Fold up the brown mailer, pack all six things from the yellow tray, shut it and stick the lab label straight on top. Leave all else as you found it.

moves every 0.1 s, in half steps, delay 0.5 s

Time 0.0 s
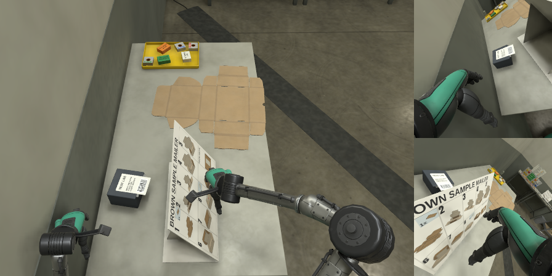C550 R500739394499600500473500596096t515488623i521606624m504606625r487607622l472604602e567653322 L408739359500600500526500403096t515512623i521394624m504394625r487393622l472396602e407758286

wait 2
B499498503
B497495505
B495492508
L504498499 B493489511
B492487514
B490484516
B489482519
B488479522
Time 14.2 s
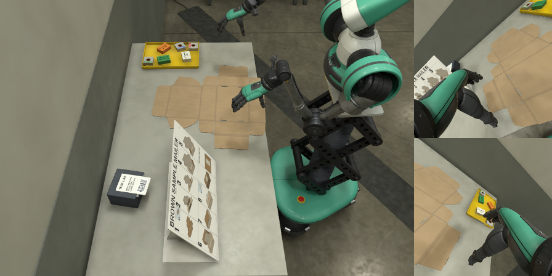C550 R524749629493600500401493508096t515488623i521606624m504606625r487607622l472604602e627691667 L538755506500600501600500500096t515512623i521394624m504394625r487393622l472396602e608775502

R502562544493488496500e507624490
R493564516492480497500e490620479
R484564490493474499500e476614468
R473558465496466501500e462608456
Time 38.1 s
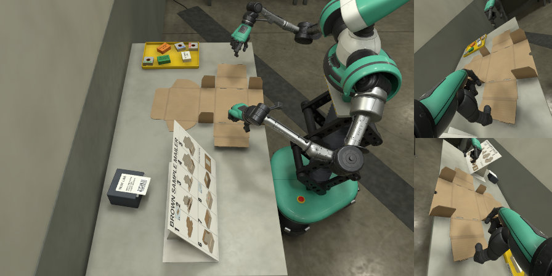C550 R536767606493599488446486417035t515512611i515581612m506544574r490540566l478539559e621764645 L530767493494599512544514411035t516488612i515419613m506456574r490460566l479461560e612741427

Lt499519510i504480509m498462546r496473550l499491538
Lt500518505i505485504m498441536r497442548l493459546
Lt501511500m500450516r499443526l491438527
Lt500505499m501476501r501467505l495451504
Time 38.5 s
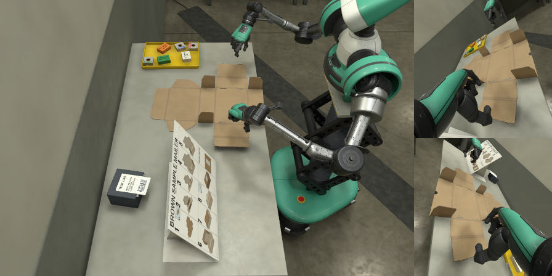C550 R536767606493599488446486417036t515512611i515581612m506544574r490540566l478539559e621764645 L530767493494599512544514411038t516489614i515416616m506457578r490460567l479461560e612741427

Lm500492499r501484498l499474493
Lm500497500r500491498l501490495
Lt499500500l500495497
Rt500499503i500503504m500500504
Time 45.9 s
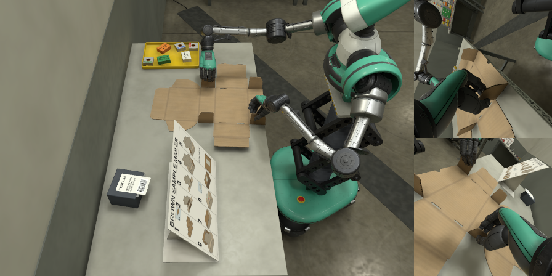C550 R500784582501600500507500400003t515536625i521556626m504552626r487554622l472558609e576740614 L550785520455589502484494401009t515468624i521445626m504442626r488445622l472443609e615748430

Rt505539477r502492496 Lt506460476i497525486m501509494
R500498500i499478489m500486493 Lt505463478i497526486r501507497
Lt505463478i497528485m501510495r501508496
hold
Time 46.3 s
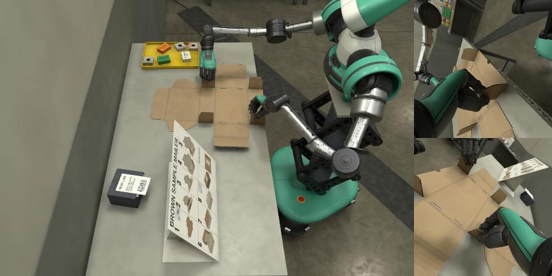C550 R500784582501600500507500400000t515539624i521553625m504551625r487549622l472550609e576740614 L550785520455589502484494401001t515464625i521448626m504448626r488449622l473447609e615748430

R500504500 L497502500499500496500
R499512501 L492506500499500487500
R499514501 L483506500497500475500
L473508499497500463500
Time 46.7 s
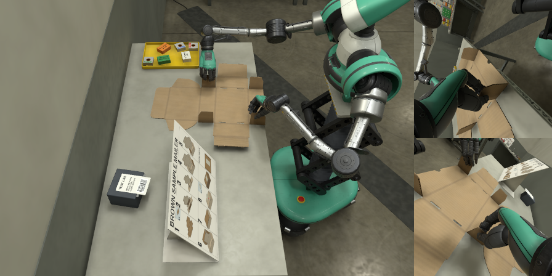C550 R500784581501600500508500400000t516540624i521553625m504551625r487548622l473549609e576740614 L550785520455589502484494401000t516460623i521448626m505449624r487451622l473451609e615748430

R497514500 L462508499497500452500
L459510499497500446500
R500514500501502504500 L459512499497500455500
R504512501501502510500 L459516499497500469500t505462477i496526486
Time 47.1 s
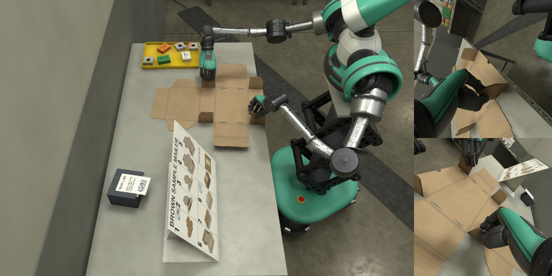C550 R500785581500600499508499400000t515540624i520552625m501550625r487548622l473549609e576740614 L549785520460592502483495402000t516460623i522449626m506450624r487453621l473451609e612749432

R514512500503500523500 L459520499497502483500
R524510498503500534500 L456526499499506493500
R524510498502500530500 L465528499
L479526496
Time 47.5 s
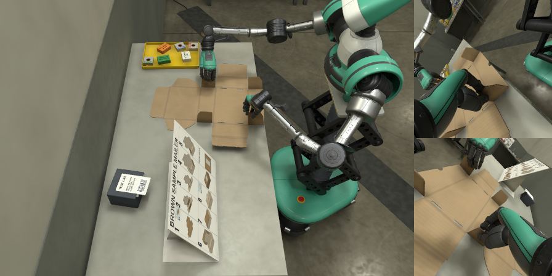C550 R500785581500600500508500400000t515540624i520552625m502550625r487548622l473549609e576741614 L545784520490600501481499402000t517460623i522448626m506449624r487455620l473451609e599750442

hold
hold
Rt504538478m504487492
hold
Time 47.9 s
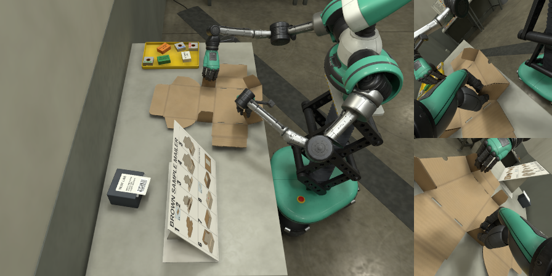C550 R503784581481598501507503400000t515540624i520552625m502550625r487548622l473549609e586752623 L538784521501600501478501402000t518458622i522447626m507447625r486452622l473451609e593750449

hold
R506512503500510500500 L482522490497508500500
R513512507500518503500 L467524485497518500500
R524512507503516520500 L459530490499518501500
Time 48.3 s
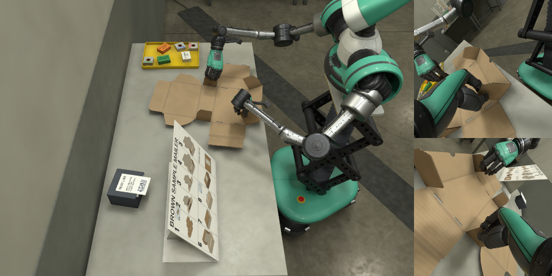C550 R504784581478598501507503400000t515540624i520553625m502550625r487547622l473549609e587753624 L537784521501600501478501402000t518457622i522447626m507446625r486452622l473451609e593750449

R533512501506508540500 L460538497499512501500
R541514496509502554500 L463546500499508501500t503466480
R544518493507500555500 L467552502497506500500
R544522490507500544500m503486491r502493496 L475554500496506501500
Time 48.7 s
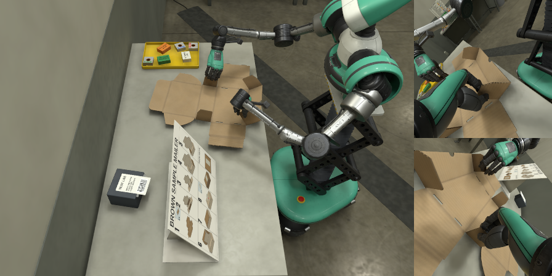C550 R505784582478597502501503400000t515540623i520553625m502550625r487547622l473549609e589755626 L534784520501600500472500404000t518457622i522447626m507445626r486452622l473451609e591749451

R541522490506500531500 L483550497
R527520493 L491538494
R514518497501500504500m501487493
hold
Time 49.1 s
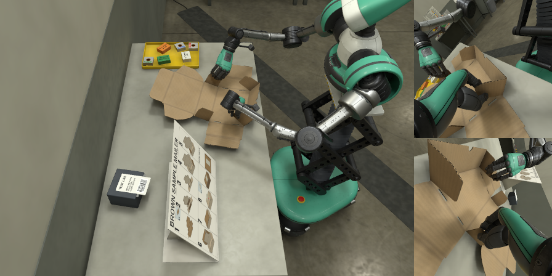C550 R510784582448585507496506400000t515540624i520552625m502550625r487547622l473549609e606764635 L528788521501600501465501406000t516455621i523445627m507443627r488458619l473451609e586748457

L499518493499502501500
Rm502486492r502494497
L501518493
hold
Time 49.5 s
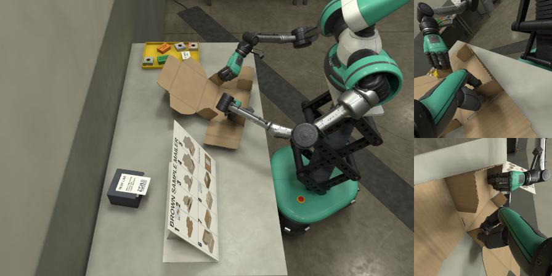C550 R515785581435575509495508400000t515540624i520552625m504550625r487547621l473549609e615767639 L526792521501600500464500407000t513456621i523446627m507443628r488458619l473451609e585748460

R511522497501500504500 L499522493
R524530496501500513500 L497526494t509467479i496528486m498517491
R532538493504500518500 L497526494
R532544493504500518500t506539476m502488493r500496498
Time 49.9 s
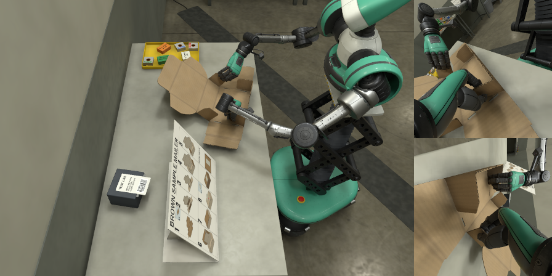C550 R515785581435575509495508400000t515540624i520552625m503550625r488547621l473549609e616767639 L526792521501600500463501407000t514456621i523446627m507443628r488458619l473451609e585748460

R527546493504500518500
R523548494503500517500
R518546496501500513500
R511542497501500507500
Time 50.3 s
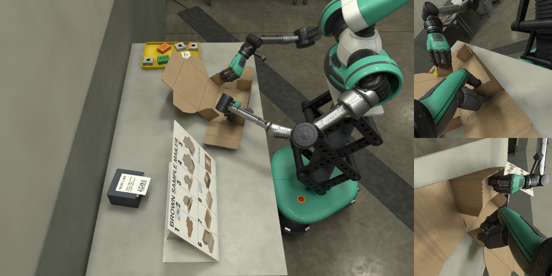C550 R518786581428568510495509401000t515540624i520552625m503550625r488547621l473549609e622768641 L525793521501600500463501407000t514456621i522446627m508443628r488457619l473451609e585749461

R503534494501502501500
R500532486
R499532487
hold
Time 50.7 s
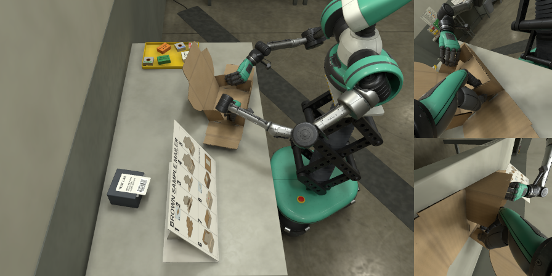C550 R523790579418556511494510401000t514540623i520552625m502550625r487548621l473549609e632770642 L525793521501600500463501407000t514455621i522446627m508442628r488457619l473451609e584749461

hold
R500528500 Lt510467479r501503499
hold
R501528499e514508489
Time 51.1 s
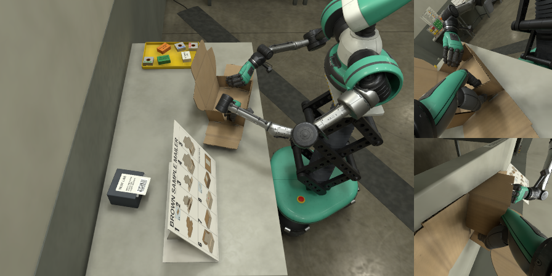C550 R523791577417555512493510401000t514540623i520553625m502550625r487548621l473549609e632771640 L525793521501600500463501407000t514455621i522446627m508442628r488457619l473451609e584749461

R507528496500506500500e521514482
R513528493500510500500e528520474 L496520493
R517528491501512499500
R518526490501510499500 L496520493t507467480r501501499
R510522496500504500500 L500518494499498501500
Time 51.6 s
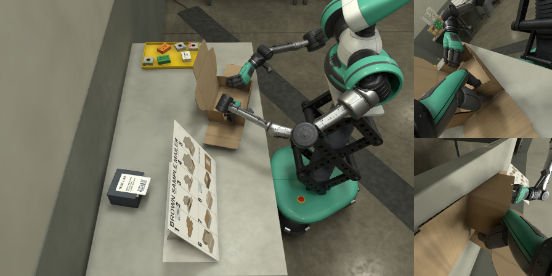C550 R523791577417555512493510401000t514541623i520553625m502550625r487548621l473549609e632772639 L525793521501600500463501407000t514456621i522446627m508442628r488457620l473451609e584748461

R504522499499496501500 L503518497
R500520503500490500500 L508518500499496504500
R496520504500488500500 L514520500499494504500
R492522509500486500500 L517520500497492503500
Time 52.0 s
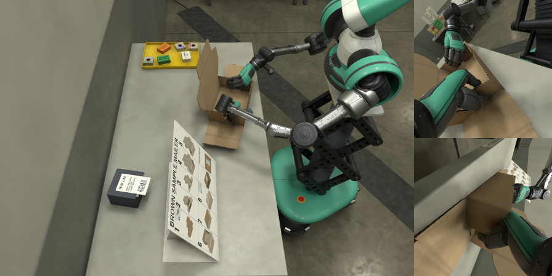C550 R524792577419556517486511402000t514541623i520553625m502550625r487548621l473549609e635775634 L525793521502600500463501407000t514455621i522445627m508443628r488458620l473451609e584748461

R489522511499484501500 L517520503497494500500
R486522514500482500500 L516520504499494501500
R483522514500484500500 L511520503499494501500
R484524513500488500500 L508518500
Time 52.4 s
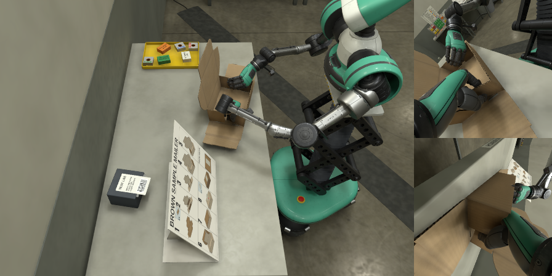C550 R525792576419556515489511401000t514541623i520553625m502550625r487548621l473549609e634774637 L526793521501600500466501406000t513455621i522446627m508442628r488455620l473451609e586749460

R486524511500492500500 L506518500497498500500
hold
hold
R490524510499496499500
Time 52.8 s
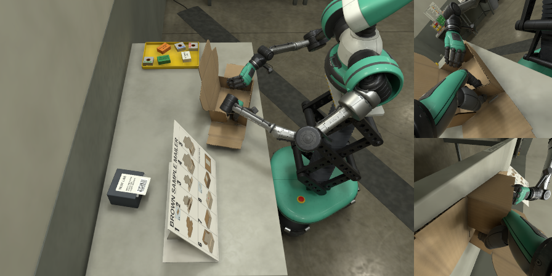C550 R524791576417555508497511401000t514541623i520554626m502550625r487548621l473549609e631770642 L529793523501600501470501405000t513456621i522447626m508442628r488455621l473451609e588751457

hold
L499518496499500501500
hold
R492524509 L501520496
